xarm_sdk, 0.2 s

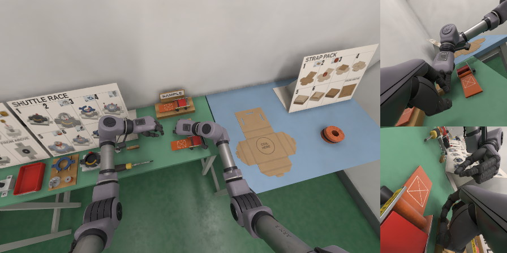R 579 -33 13, 52 6 -85, 15 98 16, 2, tips 15 33 108, 22 57 109, 5 43 69, -11 40 61, -27 38 56. L 545 81 75, -3 -40 -92, -17 91 -39, 3, tips 15 -33 125, 22 -60 125, 5 -43 74, -11 -40 66, -27 -38 59. Base. Head -11 63. Camera 222 -12 741, 45 -9 -89, -19 -98 0
right.set_servo_cartesian([578.8, -33.1, 12.8, 169.5, 30.1, 166.2])
right.set_gripper_position(19)
right.move_thumb(15.3, 32.9, 108.0)
right.move_index(21.7, 56.7, 109.5)
right.move_middle(5.0, 43.5, 68.8)
right.move_ring(-11.4, 40.4, 61.2)
right.move_little(-27.2, 37.8, 55.7)
left.set_servo_cartesian([544.7, 80.5, 75.5, -156.9, -5.6, -171.8])
left.set_gripper_position(31)
left.move_thumb(14.8, -33.0, 124.6)
left.move_index(21.5, -59.5, 125.3)
left.move_middle(5.0, -43.4, 73.9)
left.move_ring(-11.3, -40.2, 66.0)
left.move_little(-27.1, -37.8, 59.4)
base.move(0.0, 0.0, 0.0)
head.move(-10.8, 63.0)

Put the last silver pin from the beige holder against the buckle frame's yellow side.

right.set_servo_cartesian([578.0, -34.5, 24.9, 169.5, 30.1, 166.2])
right.set_gripper_position(0)
right.move_thumb(16.5, 38.6, 105.9)
right.move_index(21.0, 50.3, 106.2)
right.move_middle(5.0, 43.5, 66.9)
right.move_ring(-11.4, 40.4, 58.7)
right.move_little(-27.1, 37.8, 54.9)
left.set_servo_cartesian([544.7, 80.3, 75.5, -156.9, -5.6, -171.8])
left.set_gripper_position(33)
left.move_thumb(14.8, -32.8, 123.9)
left.move_index(21.3, -58.9, 125.1)
left.move_middle(5.0, -43.4, 74.0)
left.move_ring(-11.4, -40.2, 66.1)
left.move_little(-27.1, -37.9, 59.2)
